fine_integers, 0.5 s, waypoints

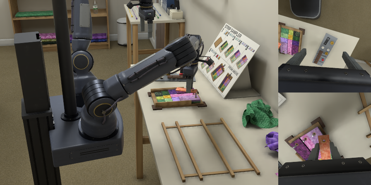R 521 8 937, -1 0 -100, -60 -80 1, 31. L 421 340 1127, 0 0 -100, 0 100 0, 110. Base. Camera -131 -1337 1629, 26 86 -43, 95 -30 -1
52098,768,93695,29769,-9906,-93,3106,42064,33988,112688,1,-31403,-9,11000,0,0,0

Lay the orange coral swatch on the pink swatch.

55583,6597,92295,31303,-2849,85,2603,42051,33975,112701,1,-31406,1,11000,-13,51,4
